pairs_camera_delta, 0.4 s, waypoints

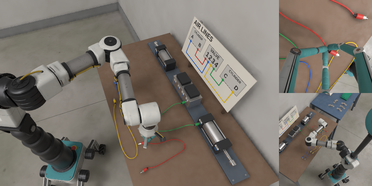R 40 245 926, 0 58 82, -96 23 -16, 0, tips 0 -1 199, 9 7 200, -6 3 198. Base. Camera 968, -4 -57 -82

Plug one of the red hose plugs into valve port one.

position x=+23 y=-73 z=+46 rotation rx=+2.4 ry=+21.2 rz=+34.7 thumb thumb_x=+0 thumb_y=+8 thumb_z=-3 index index_x=-13 index_y=-9 index_z=-5 middle middle_x=+7 middle_y=-3 middle_z=-3 | base forward=+0 left=+0 turn_left=+0.0
